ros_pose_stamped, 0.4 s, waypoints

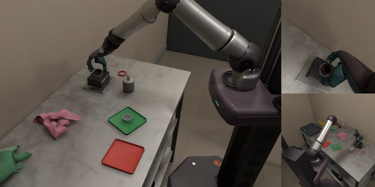R 650 -294 86, 0 0 -100, 89 -45 0, 59, tips 15 10 124, 24 84 126, 6 84 125, -10 40 66, -21 39 60. Base. Camera 482 784 766, -4 -79 -61, -100 4 2
pose: {position: {x: 0.6502, y: -0.2941, z: 0.0864}, orientation: {x: -0.851, y: -0.525, z: -0.001, w: 0.001}}
gripper: {position: 0.0590}
thumb: {thumb_x: 0.0150, thumb_y: 0.0099, thumb_z: 0.1242}
index: {index_x: 0.0240, index_y: 0.0839, index_z: 0.1256}
middle: {middle_x: 0.0064, middle_y: 0.0838, middle_z: 0.1251}
ring: {ring_x: -0.0097, ring_y: 0.0402, ring_z: 0.0657}
little: {little_x: -0.0212, little_y: 0.0387, little_z: 0.0597}
base: {forward: 0.0000, left: 0.0000, turn_left: 0.000}

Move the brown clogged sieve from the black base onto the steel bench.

pose: {position: {x: 0.6502, y: -0.2944, z: 0.0848}, orientation: {x: -0.851, y: -0.525, z: -0.001, w: 0.000}}
gripper: {position: 0.0499}
thumb: {thumb_x: 0.0150, thumb_y: 0.0149, thumb_z: 0.1242}
index: {index_x: 0.0240, index_y: 0.0789, index_z: 0.1256}
middle: {middle_x: 0.0064, middle_y: 0.0788, middle_z: 0.1251}
ring: {ring_x: -0.0097, ring_y: 0.0401, ring_z: 0.0657}
little: {little_x: -0.0210, little_y: 0.0387, little_z: 0.0597}
base: {forward: 0.0000, left: -0.0004, turn_left: 0.000}
